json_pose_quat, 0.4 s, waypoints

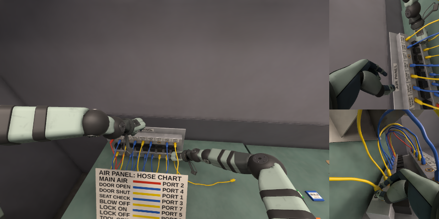R 555 -8 891, 37 14 -92, -4 99 13, 0, tips 15 28 104, 14 45 105, 6 38 53, -8 36 47. L 497 180 1202, 35 32 -88, -77 63 -8, 17, tips 12 -19 105, 13 -60 105, 5 -36 62, -8 -34 55. Base. Camera 143 10 1596, 81 9 -58, 11 -99 0
{"right": {"position": [0.555, -0.008, 0.891], "rotation": [0.189, -0.007, 0.980, 0.070], "gripper": 0.000, "thumb": [0.015, 0.028, 0.104], "index": [0.014, 0.045, 0.105], "middle": [0.006, 0.038, 0.053], "ring": [-0.008, 0.036, 0.047]}, "left": {"position": [0.497, 0.180, 1.202], "rotation": [0.235, -0.423, 0.872, 0.070], "gripper": 0.017, "thumb": [0.012, -0.019, 0.105], "index": [0.013, -0.060, 0.105], "middle": [0.005, -0.036, 0.062], "ring": [-0.008, -0.034, 0.055]}, "base": [0.000, 0.000, 0.000]}

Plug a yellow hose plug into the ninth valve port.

{"right": {"position": [0.555, -0.008, 0.895], "rotation": [0.222, -0.017, 0.972, 0.070], "thumb": [0.014, 0.039, 0.101], "index": [0.016, 0.035, 0.102], "ring": [-0.008, 0.035, 0.048]}, "left": {"position": [0.498, 0.180, 1.202], "rotation": [0.235, -0.424, 0.872, 0.068], "gripper": 0.018, "thumb": [0.012, -0.018, 0.105], "middle": [0.005, -0.036, 0.063], "ring": [-0.008, -0.034, 0.054]}}
